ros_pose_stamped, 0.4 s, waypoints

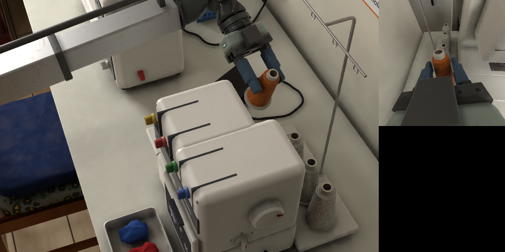R 652 -789 198, -51 -72 -48, -83 56 5, 49. Camera -213 -1041 1119, 57 29 -76, 42 -91 -3
pose: {position: {x: 0.6525, y: -0.7895, z: 0.1981}, orientation: {x: 0.415, y: -0.753, z: 0.222, w: 0.459}}
gripper: {position: 0.0493}

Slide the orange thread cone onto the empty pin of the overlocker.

pose: {position: {x: 0.6373, y: -0.8231, z: 0.1910}, orientation: {x: 0.240, y: -0.731, z: 0.189, w: 0.611}}
gripper: {position: 0.0393}
